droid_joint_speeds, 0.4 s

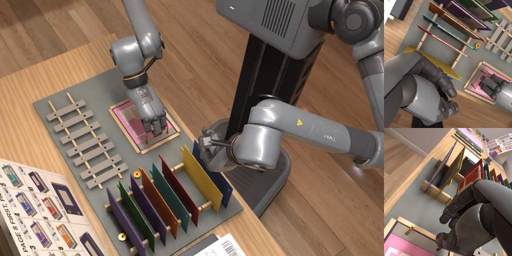R joints 9 60 -39 134 59 -52 -13, 401 -99 92, -1 7 -100, 37 93 7, 15, tips 17 30 123, 25 61 125, 6 63 125, -13 40 66. L joints 30 57 -23 125 99 -91 111, 432 85 257, -50 -79 -36, -34 -20 92, 5, tips 17 -36 124, 24 -58 124, 6 -58 124, -14 -58 121. Torso joints 731. Camera 903 357 1091, -47 -31 -83, -63 77 6

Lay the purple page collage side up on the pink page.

[-0.11, -0.09, 0.21, -0.13, 0.15, 0.19, 0.29, 1.00, 0.003, 0.028, -0.007, 0.001, -0.014, -0.002, 0.000, -0.017, -0.005, 0.001, 0.003, -0.004, 0.00, 0.00, 0.00, 0.00, 0.00, 0.00, 0.00, 0.94, 0.000, 0.000, 0.000, 0.000, 0.000, 0.000, 0.000, 0.000, 0.000, 0.000, 0.000, 0.000, 0.000]
